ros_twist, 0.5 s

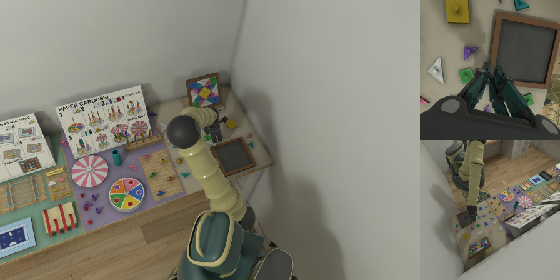R 372 -614 888, -18 -18 -97, -70 71 0, 10. Base. Camera 63 311 2452, 18 -49 -85, -87 -49 10

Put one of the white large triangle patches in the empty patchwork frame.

twist: {linear: {x: -0.143, y: -0.067, z: -0.031}, angular: {x: 0.00, y: -0.01, z: -0.07}}
gripper: {position: 0.000}
cmd_vel: {linear: {x: 0.000, y: 0.000}, angular: {z: 0.000}}
